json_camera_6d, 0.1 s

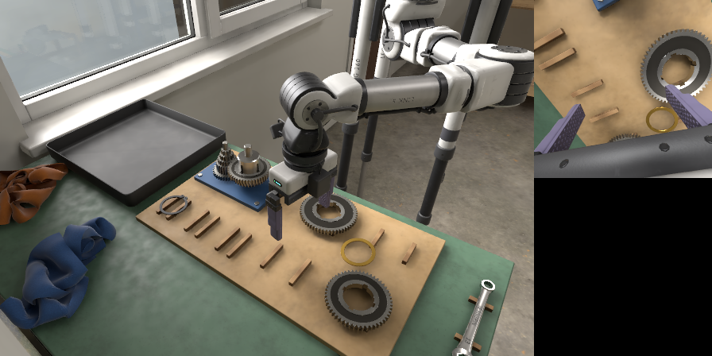R 61 66 653, 2 78 63, 76 -42 50, 110. Camera 545, -3 -78 -62
{"arm": {"position": [0.061, 0.066, 0.653], "rotation": [-0.653, -0.463, 0.599, 0.757, -0.425, 0.497], "gripper": 0.110}}

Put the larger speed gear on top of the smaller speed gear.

{"arm": {"position": [0.093, 0.095, 0.615], "rotation": [-0.660, -0.453, 0.600, 0.751, -0.430, 0.501], "gripper": 0.110}}
